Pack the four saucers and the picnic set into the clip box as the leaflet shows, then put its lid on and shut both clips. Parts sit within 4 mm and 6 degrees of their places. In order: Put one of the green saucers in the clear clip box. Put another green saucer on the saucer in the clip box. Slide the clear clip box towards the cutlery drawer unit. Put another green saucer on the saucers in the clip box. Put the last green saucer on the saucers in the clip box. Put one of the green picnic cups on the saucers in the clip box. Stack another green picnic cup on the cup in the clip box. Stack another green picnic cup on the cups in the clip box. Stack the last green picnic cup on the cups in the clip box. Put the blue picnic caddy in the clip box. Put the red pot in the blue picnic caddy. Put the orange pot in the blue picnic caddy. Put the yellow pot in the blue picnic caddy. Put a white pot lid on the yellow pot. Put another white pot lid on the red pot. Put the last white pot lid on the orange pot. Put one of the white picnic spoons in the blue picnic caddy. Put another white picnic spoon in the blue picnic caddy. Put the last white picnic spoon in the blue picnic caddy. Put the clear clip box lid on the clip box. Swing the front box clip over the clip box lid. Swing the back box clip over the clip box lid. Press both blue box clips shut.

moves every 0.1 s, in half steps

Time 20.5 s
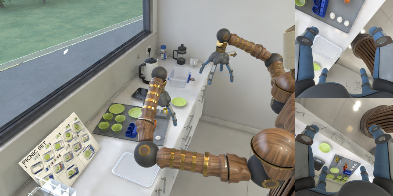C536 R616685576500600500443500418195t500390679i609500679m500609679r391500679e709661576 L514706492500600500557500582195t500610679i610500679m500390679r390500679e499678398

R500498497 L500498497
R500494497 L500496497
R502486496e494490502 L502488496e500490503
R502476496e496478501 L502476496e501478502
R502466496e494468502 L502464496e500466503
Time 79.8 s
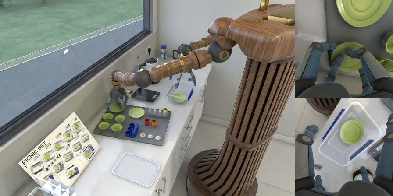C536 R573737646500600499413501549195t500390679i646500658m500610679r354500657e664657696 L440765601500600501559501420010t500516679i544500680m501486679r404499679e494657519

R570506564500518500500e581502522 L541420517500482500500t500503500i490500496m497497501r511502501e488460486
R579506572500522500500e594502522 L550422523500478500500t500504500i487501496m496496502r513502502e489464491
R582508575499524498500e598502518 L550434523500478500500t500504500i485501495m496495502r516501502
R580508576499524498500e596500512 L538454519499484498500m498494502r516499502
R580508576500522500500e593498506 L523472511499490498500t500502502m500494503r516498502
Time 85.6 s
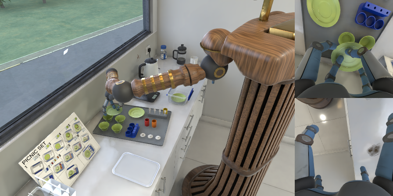C536 R636747682500600498482502598195t500390679i646500658m500610679r354500657e730654642 L442742564499600500572501431014t500518679i544501681m498484679r404499678e470644467

L595484550500508500500
L596490551499508498500
L596492551499508498500e500508545
L596496549500508500500e500506551
L596498549502508499500e501506552
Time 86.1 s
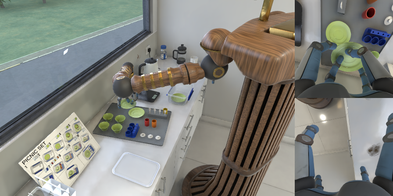C536 R636747683500600498482502598195t500390679i646500658m500610679r354500657e730654642 L467740578499600500567501426014t500518679i544501681m498484679r404499678e470644477

L596498549502508499500e503510558
L597498550500508500500e506512564
L597498550499508498500e508514567
L597498550500508497500e511512570
L596498549502508499500e514512573
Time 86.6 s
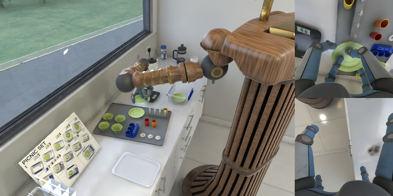C536 R636747683500600498482502598195t500390679i646500658m500610679r354500657e730654642 L493740593499600500561500421014t500518679i544501681m498484679r404499678e471647493

L598498547502508499500e516512576
L597496550502508499500e520512581
L596496551500508500500e526512584
L596496551500508500500e530512586
R500498497 L596498551502508499500e534512584
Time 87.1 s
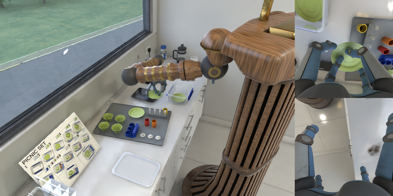C536 R636747683500600498482502598195t500390679i646500658m500610679r354500657e730654642 L520739607499600500555500417014t500518679i544501681m498484679r404499678e477649514

L596498549502508499500e537512582
L596498546502508499500e543510585
L595500547502508499500e546510582
L593500548503508500500e551512583
L595502550503508500500e557510583
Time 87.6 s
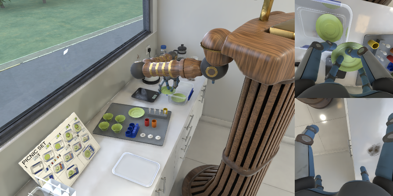C536 R636747683500600498482502598195t500390679i646500658m500610679r354500657e730654642 L546740621500600500549500413014t500518679i544501681m498484679r404499678e488652536

L596502549502508499500e563512581
L588504542502506499500e561510572
L574508536502506499500e554508559
L550506523
L529502512503502500500
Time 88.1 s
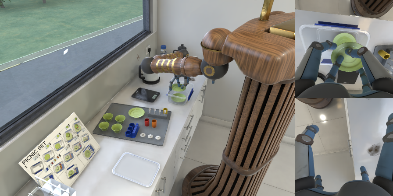C536 R636747683500600498482502598195t500390679i646500658m500610679r354500657e730654642 L568742633500600499544499410014t500518679i544501681m498484679r404499678e503653553

L511502504
L504500499
hold
hold
hold
hold
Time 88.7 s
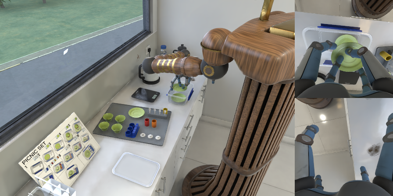C536 R636747683500600498482502598195t500390679i646500658m500610679r354500657e730654642 L569742634500600500544500410014t500518679i544501681m498484679r404499678e504654554

hold
L496498495
L495498494
hold
hold
hold
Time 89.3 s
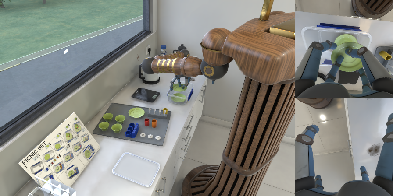C536 R636747683500600498482502598195t500390679i646500658m500610679r354500657e730654642 L569742634500600500544500410014t500518679i544501681m498484679r404499678e503654553

L501514502
L503532503500502500500
L501550502
L500562500e520530504
L499568498e520530504
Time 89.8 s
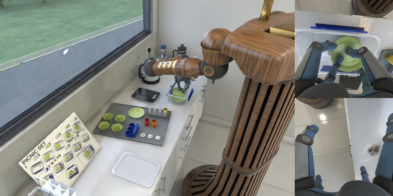C536 R636747683500600498482502598195t500390679i646500658m500610679r354500657e730654642 L569755635500600500543500410014t500518679i544501681m498484679r404499678e506659554

L500568497e520532501
L500554497
L502540496
L499526496
L499516496
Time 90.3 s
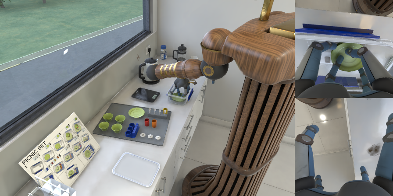C536 R636747683500600498482502598195t500390679i646500658m500610679r354500657e730654642 L569767635500600500543500410014t500518679i544501680m498484679r404499678e510666553

L500508497
Lt500498500i492499497m503501500r510501501
Lt500497499i489498496m505502499r512501501
Lt500496499i487498495m506503499r514502502
Li485498495m506502499r516502502
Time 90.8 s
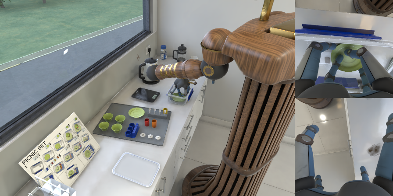C536 R636747683500600498482502598195t500390679i646500658m500610679r354500657e730654642 L569768635500600500543500410008t500515678i545499680m503487678r405501678e510667553

Lt500500501m503500500
L496498495t500503501m499497502r516500502
hold
L495498497
L495500497
